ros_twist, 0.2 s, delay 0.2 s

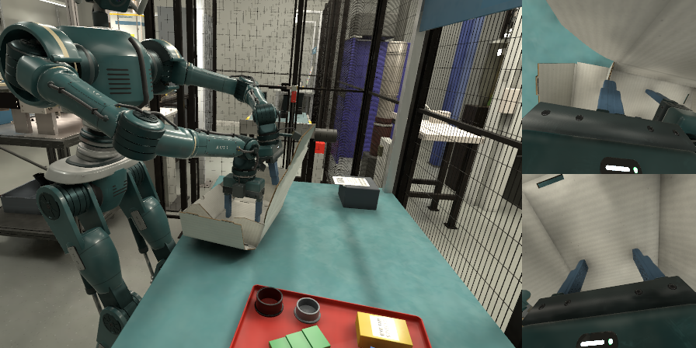R 457 18 15, 0 0 -100, 100 -1 0, 81. L 515 140 95, 22 1 -97, 1 -100 -1, 0. Base. Camera 760 -748 442, -30 89 -34, 94 33 5

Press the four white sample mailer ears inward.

right_twist: {linear: {x: -0.103, y: -0.079, z: 0.167}, angular: {x: 0.03, y: -0.02, z: 0.00}}
right_gripper: {position: 0.075}
left_twist: {linear: {x: -0.001, y: 0.001, z: -0.002}, angular: {x: -0.01, y: -0.01, z: -0.01}}
left_gripper: {position: 0.001}
cmd_vel: {linear: {x: 0.000, y: 0.000}, angular: {z: 0.00}}
